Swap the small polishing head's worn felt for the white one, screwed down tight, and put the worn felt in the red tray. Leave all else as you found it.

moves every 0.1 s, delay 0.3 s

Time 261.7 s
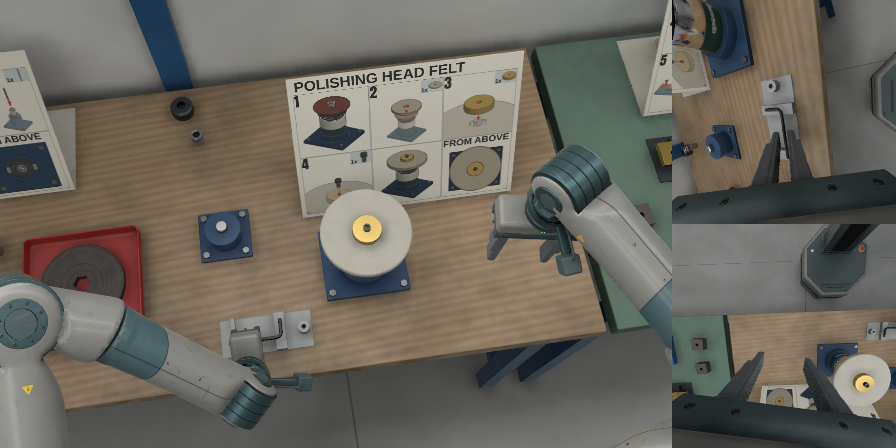C567 R572761346500600501400500504070e619715278 L465818325493587550512550414013e405708306

L498438510500500499540e477468471
L499446509500500499540e481476476
L499458506500500500522
L499472504
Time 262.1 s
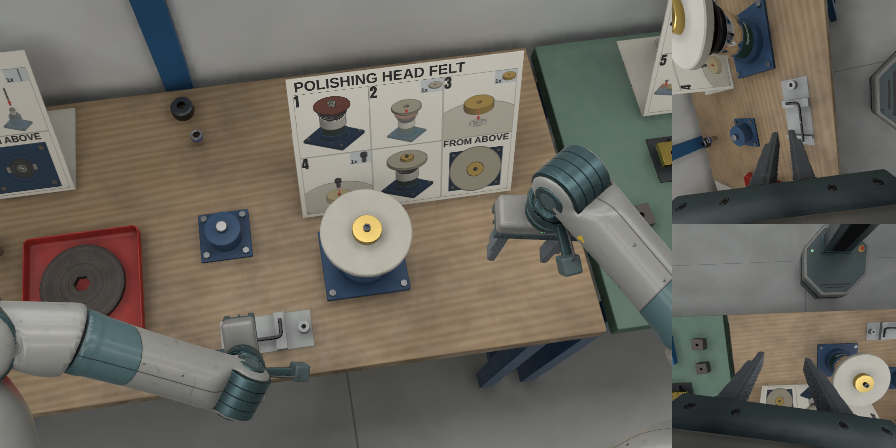C567 R572761346500600501400500504070e619715278 L465798326493587550512550414033e399695297

hold
hold
hold
hold
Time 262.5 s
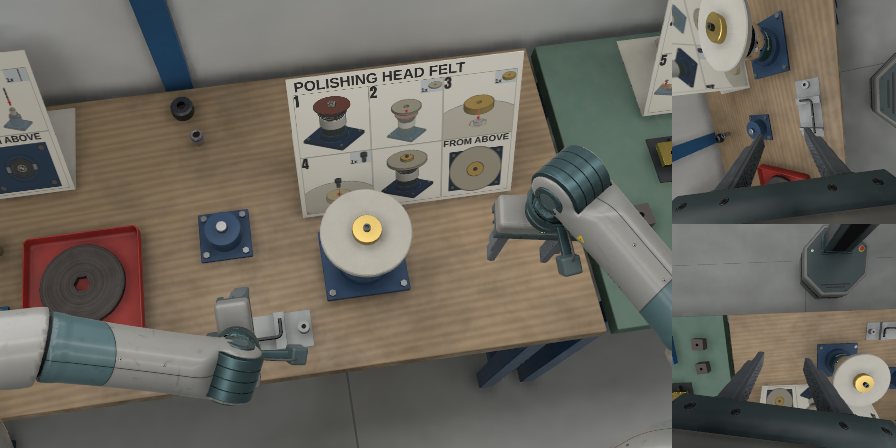C567 R572761346500600501400500504070e619715278 L465784329494587549512550414070e394687289

hold
hold
hold
L499499499
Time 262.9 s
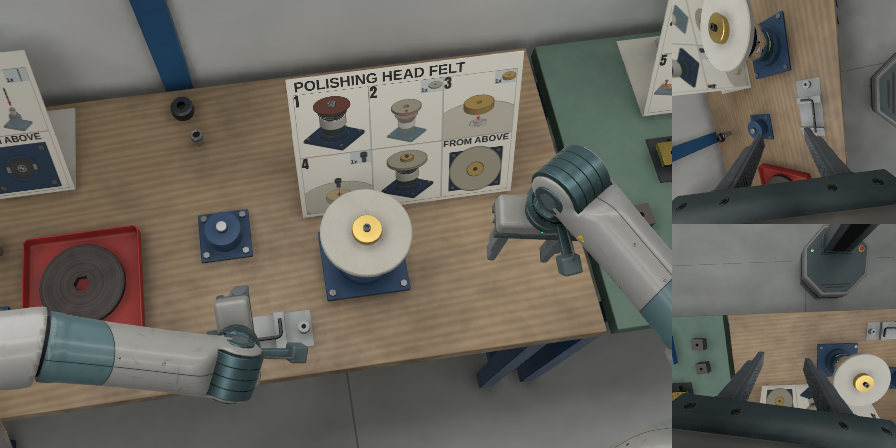C567 R572761346500600501400500504070e619715278 L465784329493587550512550414070e393687289

hold
hold
hold
hold
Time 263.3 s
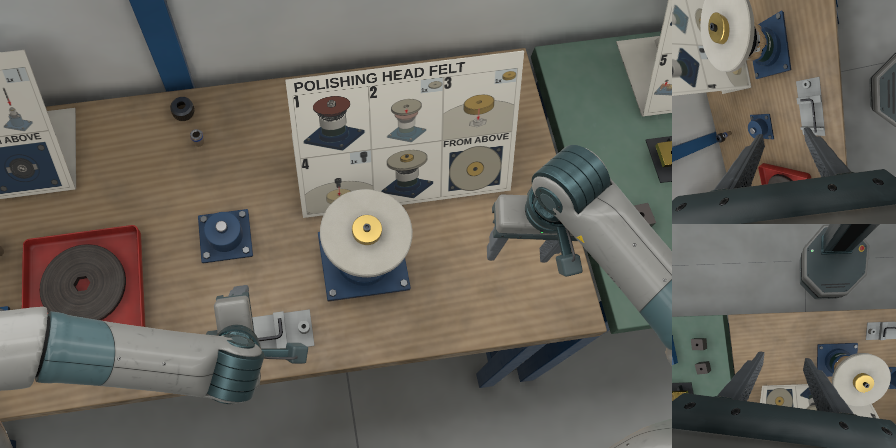C567 R572761346500600501400500504070e619715278 L465784329493587550512550414070e393687289

done
